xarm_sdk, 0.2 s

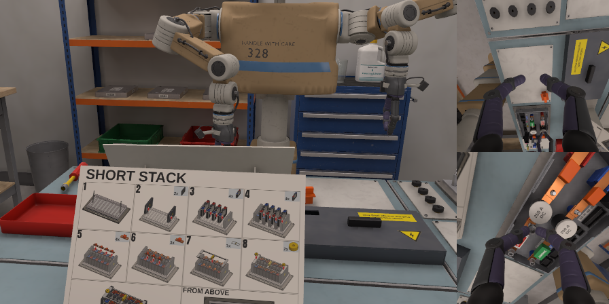R 392 -141 85, 0 -1 -100, -84 -55 1, 8, tips 0 -13 146, 0 11 146. L 348 333 225, 0 0 -100, 100 0 0, 24, tips 0 20 146, 0 -20 146. Base. Camera 1551 26 537, -94 -12 -32, -13 99 1
right.set_servo_cartesian([391.6, -140.5, 85.1, 179.7, -0.3, -56.7])
right.set_gripper_position(54)
right.move_thumb(0.0, -13.2, 145.8)
right.move_index(0.0, 11.4, 146.2)
left.set_servo_cartesian([347.6, 332.5, 225.4, -180.0, 0.1, 89.7])
left.set_gripper_position(163)
left.move_thumb(0.0, 20.3, 145.7)
left.move_index(0.0, -20.4, 146.2)
base.move(0.0, 0.0, 0.0)

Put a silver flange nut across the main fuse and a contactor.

right.set_servo_cartesian([391.9, -129.9, 72.5, 180.0, -0.3, -55.1])
right.set_gripper_position(0)
right.move_thumb(0.0, -4.7, 142.6)
right.move_index(0.0, -0.3, 141.3)
left.set_servo_cartesian([347.4, 332.4, 225.5, -180.0, 0.0, 89.7])
left.set_gripper_position(164)
left.move_thumb(0.0, 20.4, 145.6)
left.move_index(0.0, -20.5, 146.1)
base.move(0.0, 0.1, 0.0)
